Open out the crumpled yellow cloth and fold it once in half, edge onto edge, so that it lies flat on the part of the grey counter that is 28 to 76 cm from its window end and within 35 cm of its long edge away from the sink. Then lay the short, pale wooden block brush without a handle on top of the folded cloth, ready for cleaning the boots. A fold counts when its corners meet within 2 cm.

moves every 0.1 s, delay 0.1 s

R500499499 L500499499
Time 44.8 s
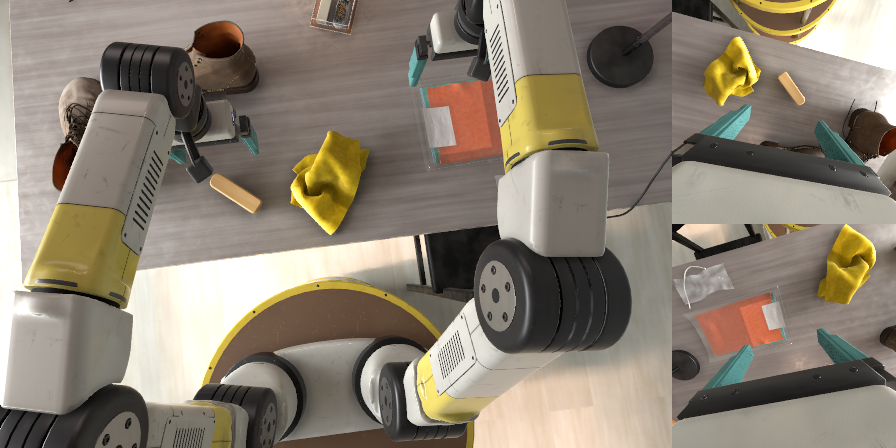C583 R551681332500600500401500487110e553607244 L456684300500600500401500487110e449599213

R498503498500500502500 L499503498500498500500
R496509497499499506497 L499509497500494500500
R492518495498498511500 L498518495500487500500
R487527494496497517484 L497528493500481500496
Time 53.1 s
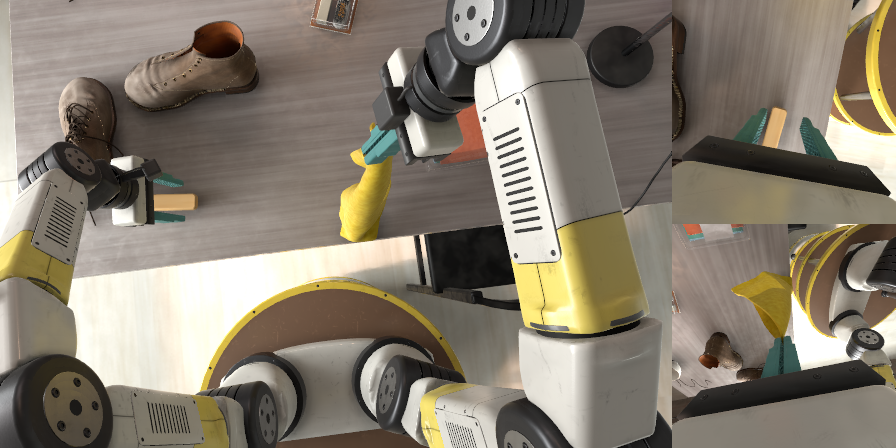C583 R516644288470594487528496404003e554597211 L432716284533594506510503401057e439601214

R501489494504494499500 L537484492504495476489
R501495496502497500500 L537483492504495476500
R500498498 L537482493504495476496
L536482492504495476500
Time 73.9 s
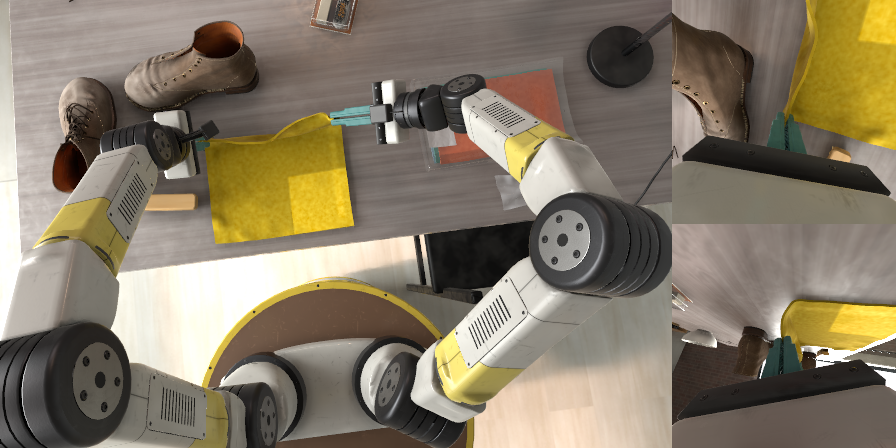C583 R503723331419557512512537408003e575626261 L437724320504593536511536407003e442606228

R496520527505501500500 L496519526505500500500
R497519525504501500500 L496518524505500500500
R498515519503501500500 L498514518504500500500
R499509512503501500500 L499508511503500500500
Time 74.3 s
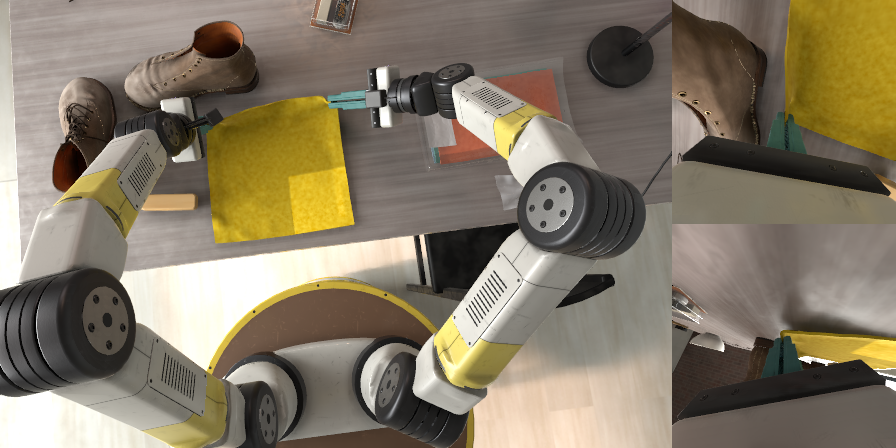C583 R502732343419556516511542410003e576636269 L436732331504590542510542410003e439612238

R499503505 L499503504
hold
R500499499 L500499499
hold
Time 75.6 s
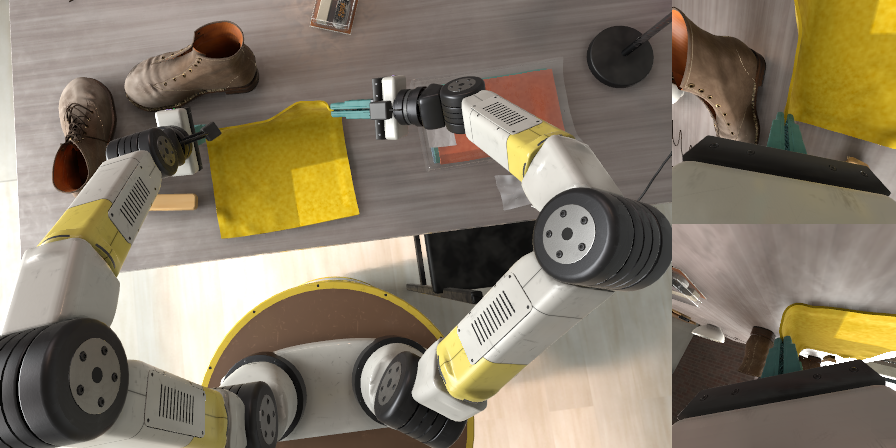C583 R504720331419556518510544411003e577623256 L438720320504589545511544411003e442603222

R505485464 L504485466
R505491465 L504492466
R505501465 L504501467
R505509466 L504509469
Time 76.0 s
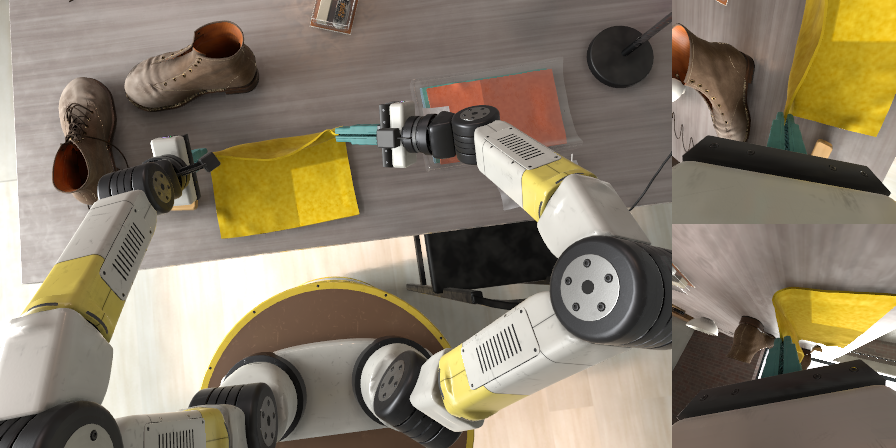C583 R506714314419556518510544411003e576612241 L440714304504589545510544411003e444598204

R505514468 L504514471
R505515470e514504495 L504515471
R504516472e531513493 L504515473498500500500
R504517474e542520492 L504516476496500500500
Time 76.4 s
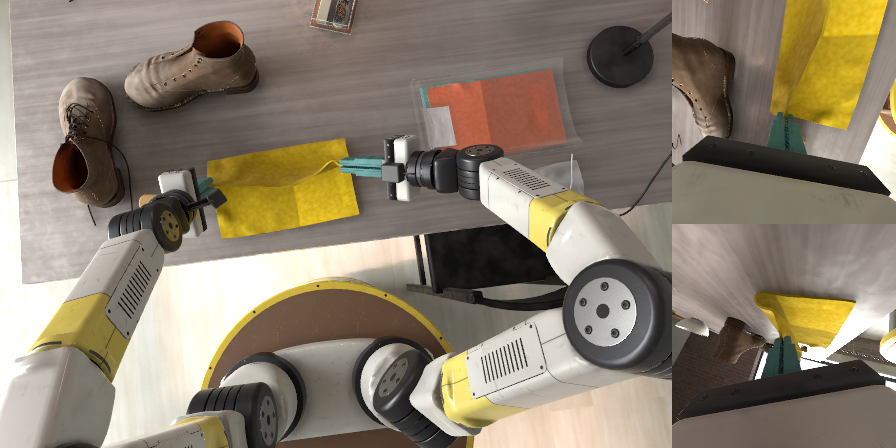C583 R508720301419555518510544411003e583614237 L442720291504590544511543410003e445597198

R504517477500499500500e542523493 L503517478494500500500
R503516479e538524494 L502517479493500499500
R503516480e533524495 L502517481493500499500
R503515481e528522495 L502516483494499499500
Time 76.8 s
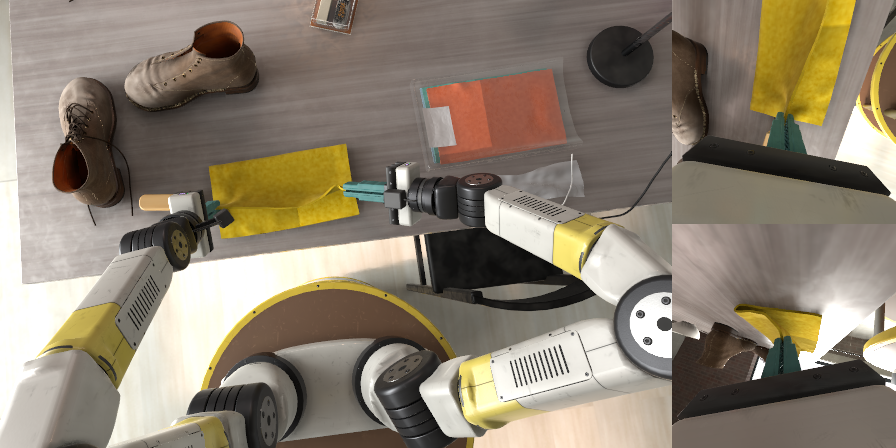C583 R510728291419555518511544411003e601624233 L443728282505593536511535407003e444597201

R502513485e522520497 L502514485494500499500
R501511488e517517498 L501511488494500499500
R501508491e512513499 L500508492495500500500
R501505494 L500505495496500500500
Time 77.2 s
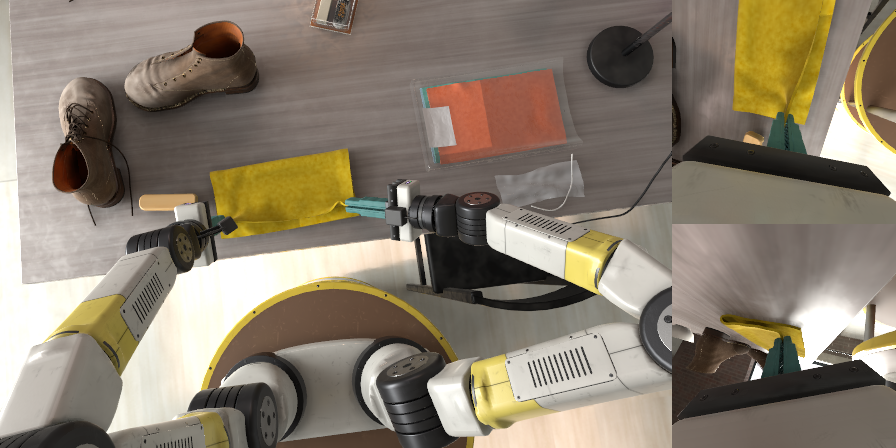C583 R511734285419555518511544411003e609631231 L444734276506596527512526404003e444598205

R500502496 L500502497
hold
hold
hold
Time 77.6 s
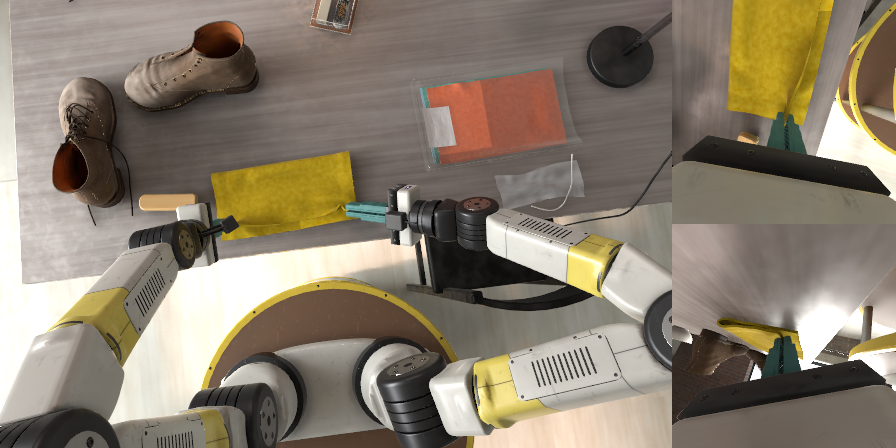C583 R511735284419555517511544411003e610632231 L444735276506597525512524404003e444598206

hold
R499500499
L499500498
R499500499
L499499499
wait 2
R500499498 L500500498
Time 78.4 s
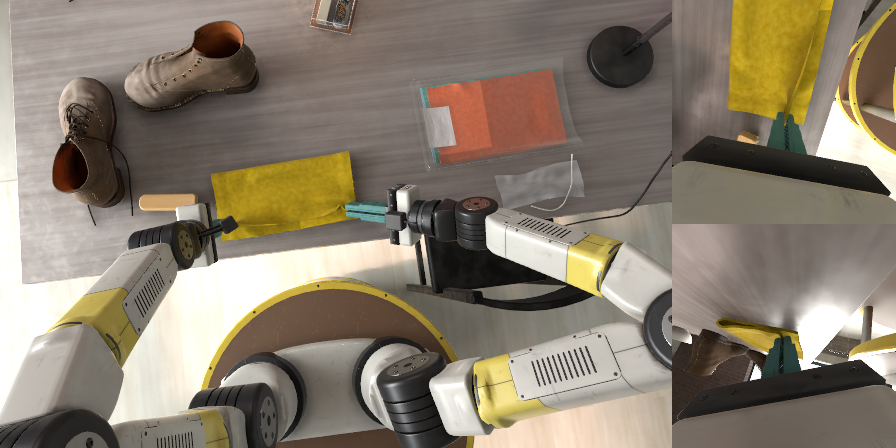C583 R511735284419555517511544411003e610632231 L444735275506597525512524404003e444598206

R500499497500500500496e505505498 L500500497500500500510
R500499497e507506497 L499500497500500500508
R501498497500500500515e505504497 L499498497500500500519
R503496497 L499493497
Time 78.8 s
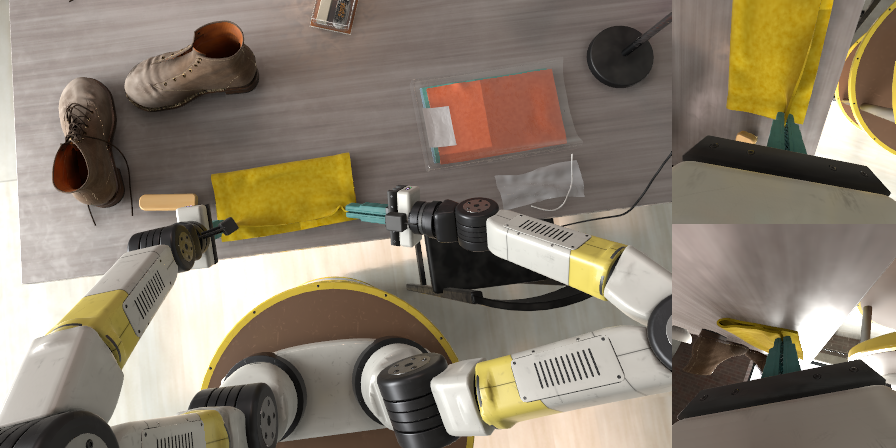C583 R511734283419555517511544411002e612634230 L444735275506597525512524404011e444598205

R508493497 L499488496
R514488496e498490482 L497481495
R519483495e499489475 L494477495499501500500
R522478494e497485469 L486479502496502501500
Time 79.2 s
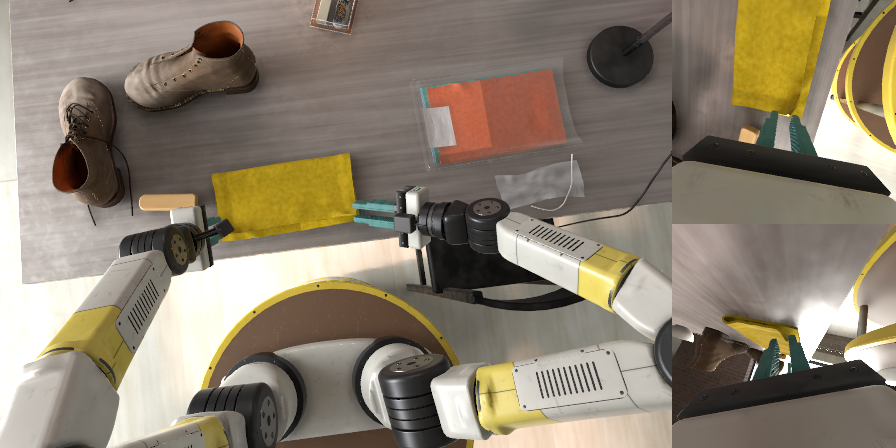C583 R517730282419556517511544411018e611629221 L443727273506597524511524403022e445597197

R523472494e495484465 L475483510494502502517
R524466495e493484461 L466487517491502502500
R526462495 L460491521489503503526
R526461495500500501500 L459494522489504503500
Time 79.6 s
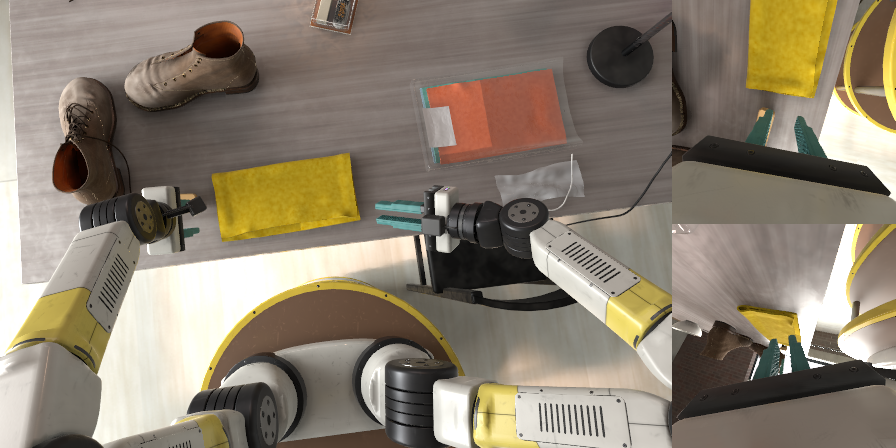C583 R529715280419556518511544411018e606620204 L429721280503599511507511401060e443598206

R524462495 L462497519491504503531
R518470495 L473507514494503502500
R511480496 L484517508496501502510
R505489498 L493518503
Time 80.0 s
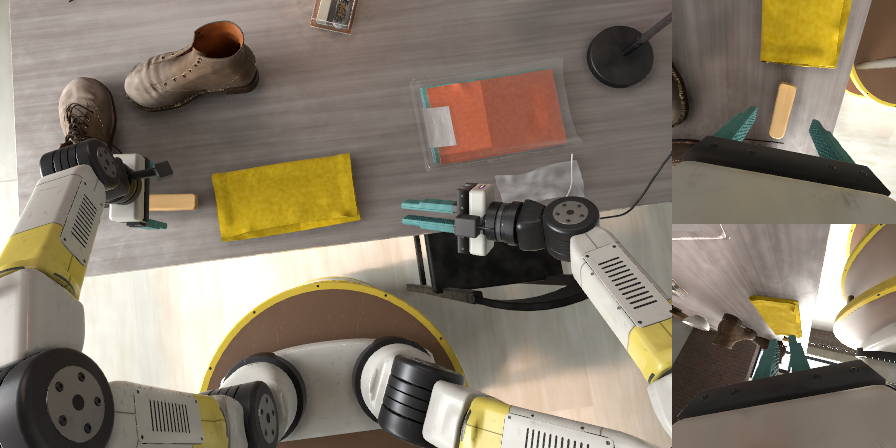C583 R537703278419556518511544411018e597613195 L416724287501600500502500400096e439603220

L499513500
L500507498
L500502499
hold
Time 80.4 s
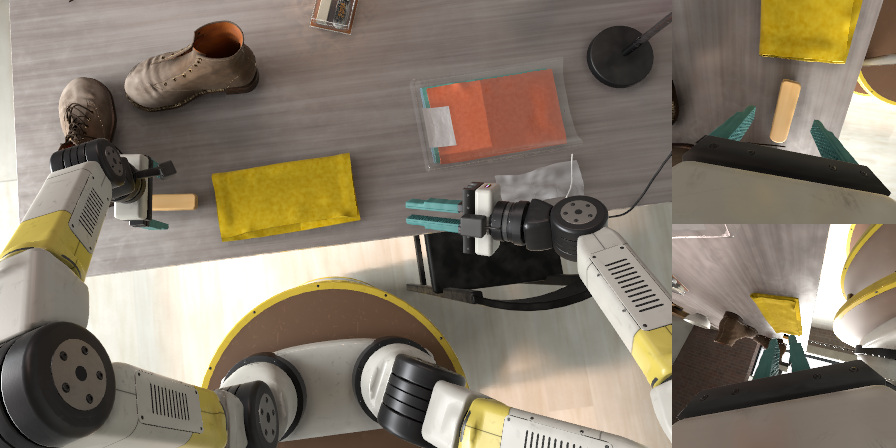C583 R537702278419555517511544411018e597613195 L416728287500600500502500400096e438604222

hold
L500503499
L499508498
L499513498
L500515498
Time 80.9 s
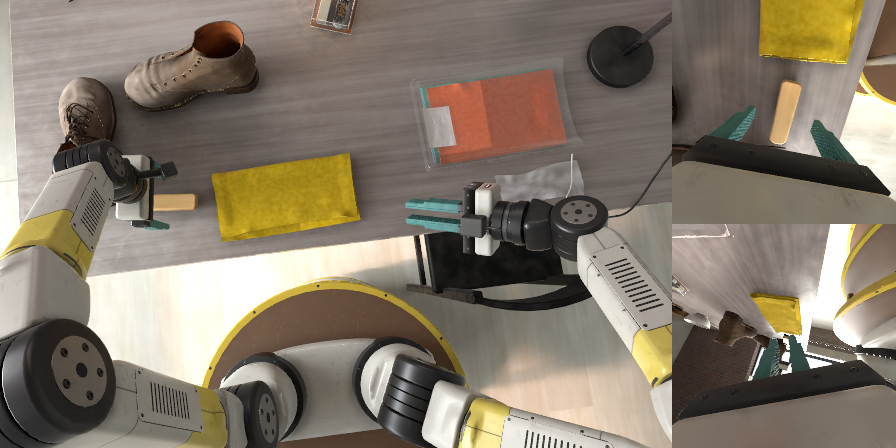C583 R537702278419555517511544411018e597613195 L416730287500600500502500400096e438605224

L500514498
L499511498
L499505499
L500501499
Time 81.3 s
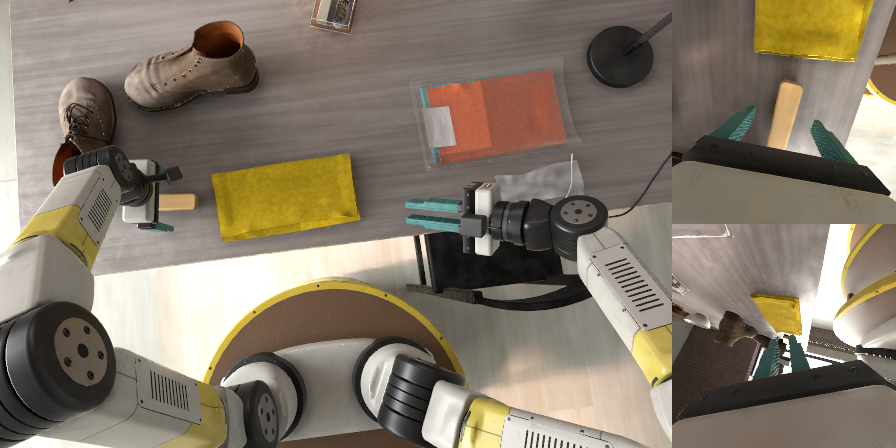C583 R537702278419555517511544411018e597613195 L416736287500600500502500400096e437607227

L500499499500501500460
L500500499500501500460
L500500500500500500460
hold
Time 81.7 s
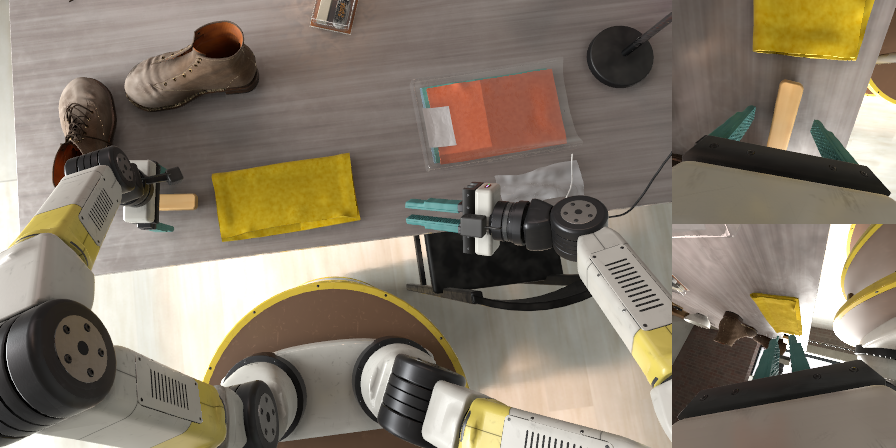C583 R537702278419555517511544411018e597613195 L416736287500600500502500400088e437607227

L499499499500500500460
L499500498500500500460
L500500499500500500460
L500499499500500500460
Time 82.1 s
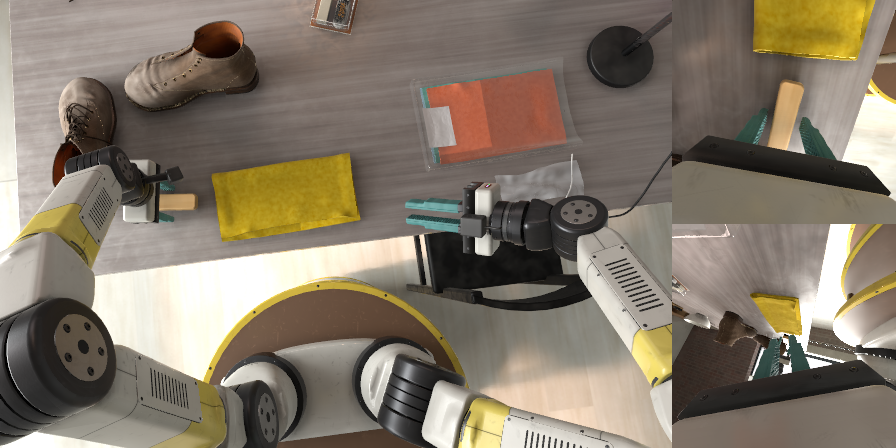C583 R537702278419555517511544411018e597613195 L416736287500600500502500400056e437607228

L500499499
L500500499500500500466
hold
hold
hold
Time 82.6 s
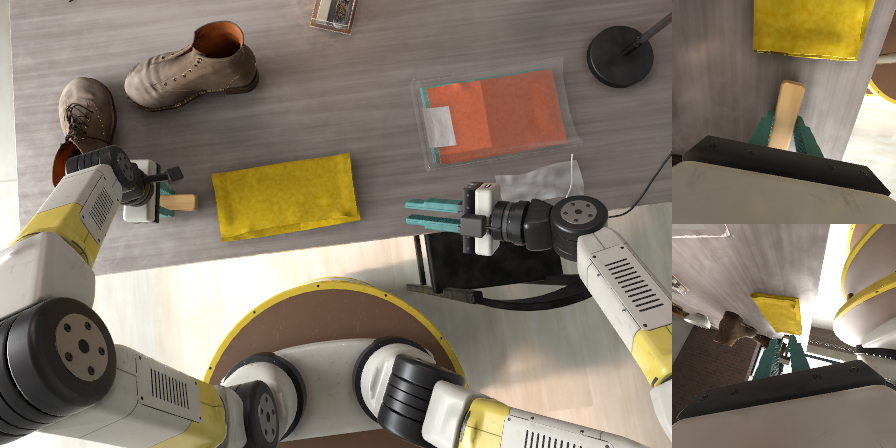C583 R537702278419555517511544411018e597613195 L416736287500600499502499400033e437607228

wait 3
L502494499
L506488499
L514482500
L523479501500499500500
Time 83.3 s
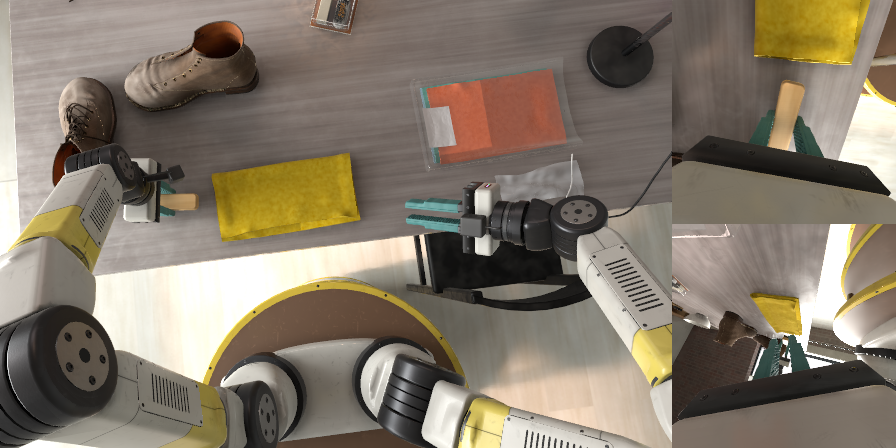C583 R537702278419555517511544411018e597613195 L418733287500600500502500400033e438606226

L533483501500498500500
L541490502500497499500
L547495502500496499500
L550497503500496500500
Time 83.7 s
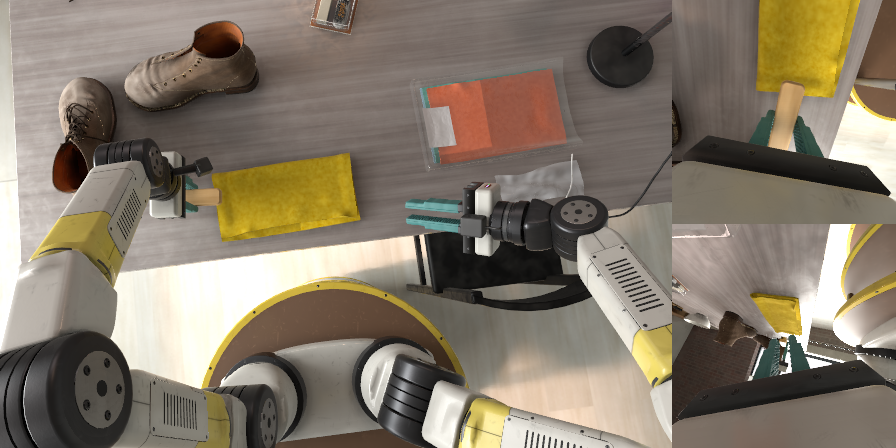C583 R537702278419555517511544411018e597613195 L434727288500600500506500400033e443603221

L550497503500497500500
L550498502500497500500
L549498502500496499500
L548499503500496499500
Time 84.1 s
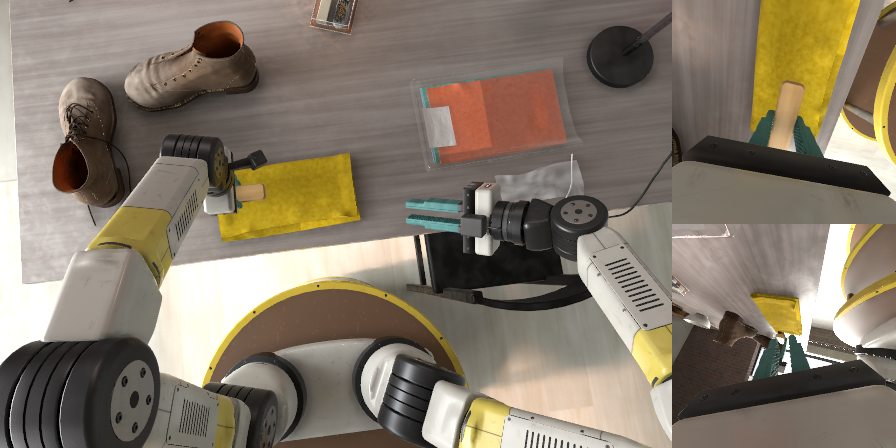C583 R537702278419555517511544411018e597613195 L459726290499600500512500401033e452602223

L543503503500497500500
L536509502500498500500
L526514501
L517516500
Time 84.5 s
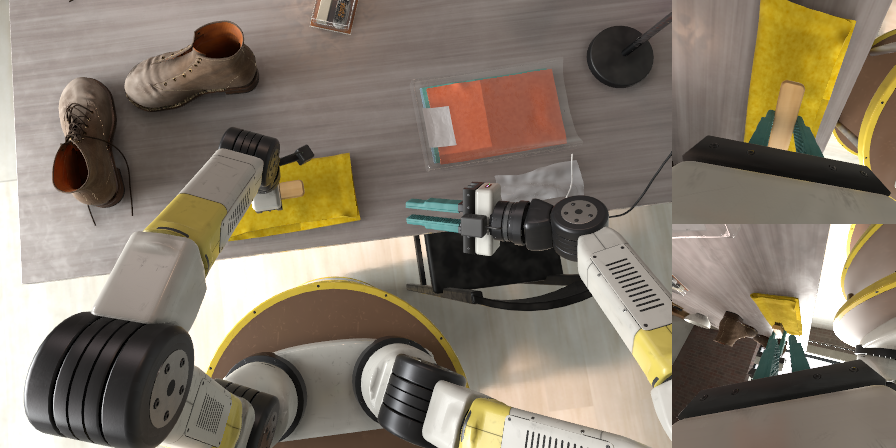C583 R538702278419555517511544411018e597613195 L475730291499600499515499401033e459603228

L508513499
L502508499500500499525
hold
L499497499
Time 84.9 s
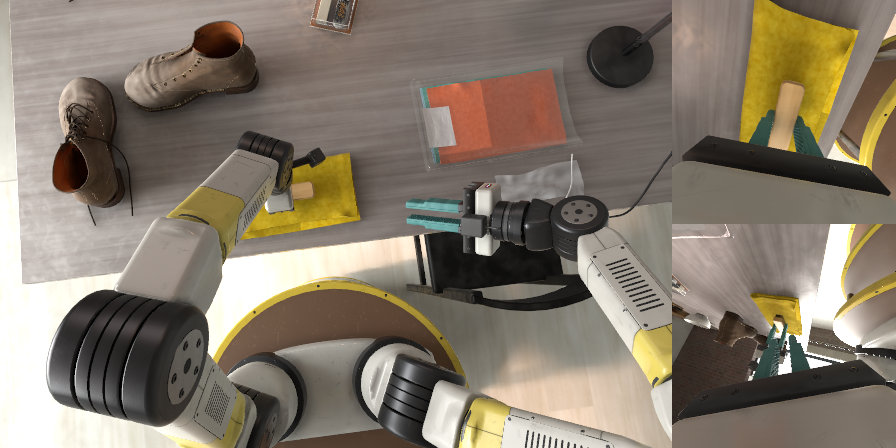C583 R538702278418555517511544411018e597613195 L478734291500600499515499401033e460605231

L499486499
L499475499
L494467497
L486464495
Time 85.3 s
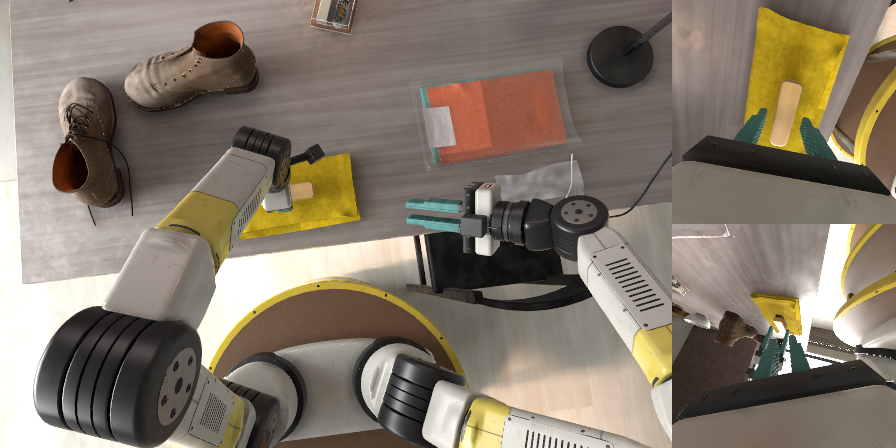C583 R538702278418555517511544411018e597613195 L477724291500600499515499401058e458602224

L475465492
L466468489
L461470487
L460471487
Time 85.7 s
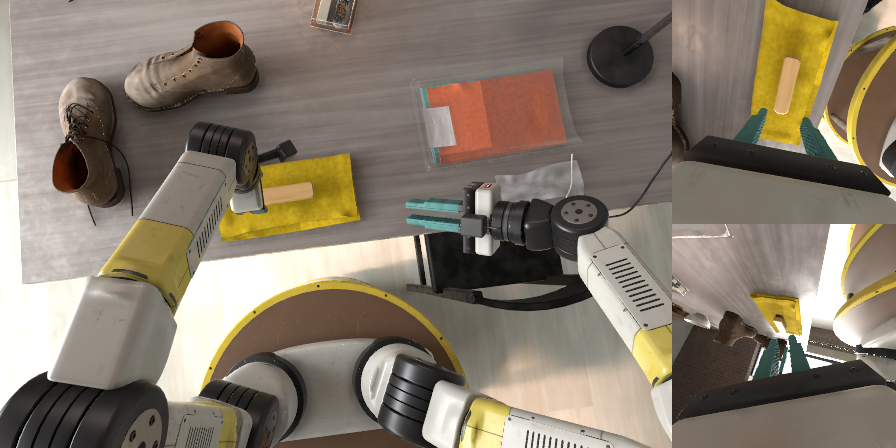C583 R537702278418555517511544411018e597613195 L466711288500600499515499401058e453599215

L461472488500500501500
L464474488
L472480490
L482487494
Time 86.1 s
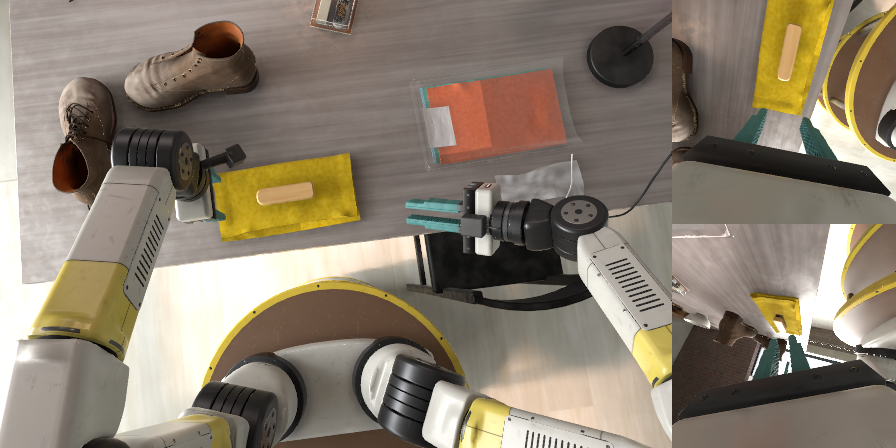C583 R537702278418555517511544411018e597613195 L448699282500600500515500401058e448597201

L490494497
hold
hold
hold
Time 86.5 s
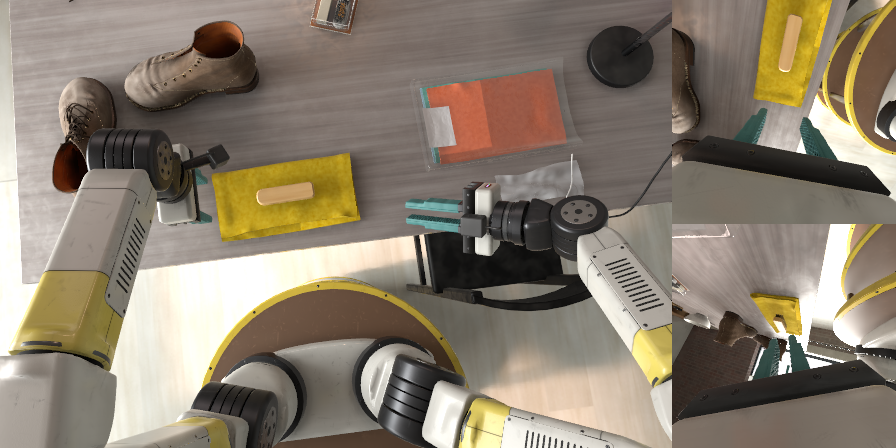C583 R537702278418555517511544411018e597613195 L446697282500600500515500401058e447597200

hold
hold
hold
hold
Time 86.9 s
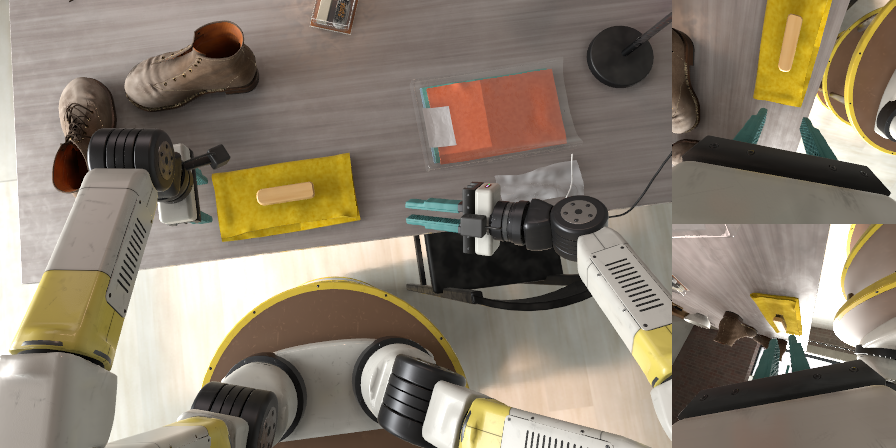C583 R537702278418555517511544411018e597613195 L446697282500600499515500401058e447597200

hold
hold
hold
hold
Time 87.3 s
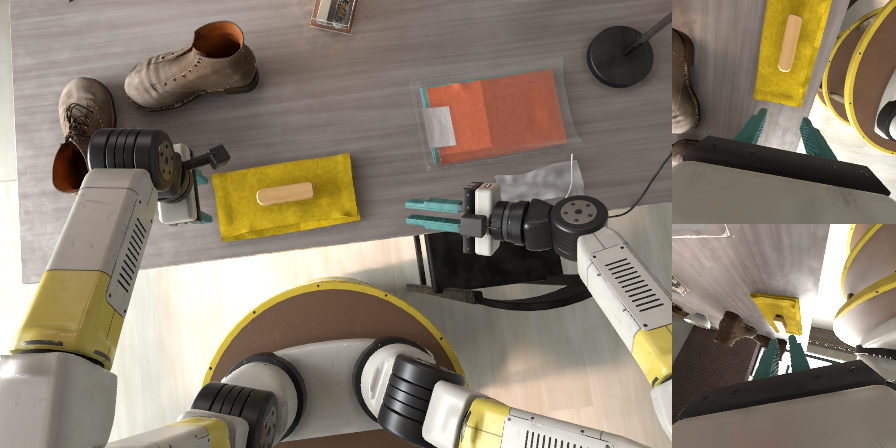C583 R537702278418555517511544411018e597613195 L446697282500600499515500401058e447597200

done
